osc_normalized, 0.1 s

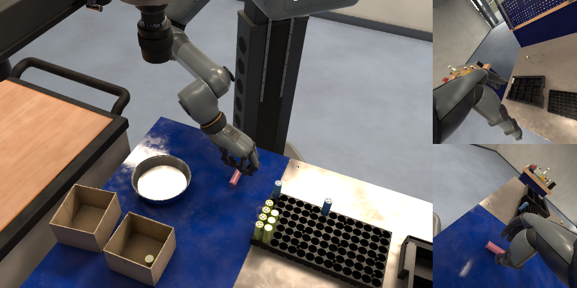R 358 -319 51, 0 0 -100, 71 71 0, 40, tips 17 19 124, 26 75 125, 6 75 124, -13 40 67. L 606 -1 479, 0 0 -100, -100 0 0, 96, tips 17 13 122, 29 -106 123, 6 -107 125, -18 -107 121. Camera 993 -623 841, -65 25 -71, 35 94 1

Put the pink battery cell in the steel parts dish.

[0.000, 0.000, -0.013, 0.000, 0.000, 0.000, 0.16, 0.000, 0.000, 0.000, 0.000, 0.000, 0.000, 0.000, 0.000, 0.000, 0.000, 0.000, 0.000, 0.000, 0.000, 0.000, 0.000, 0.000, 0.000, -1.00, 0.000, 0.000, 0.000, 0.000, 0.000, 0.000, 0.000, 0.000, 0.000, 0.000, 0.000, 0.000]
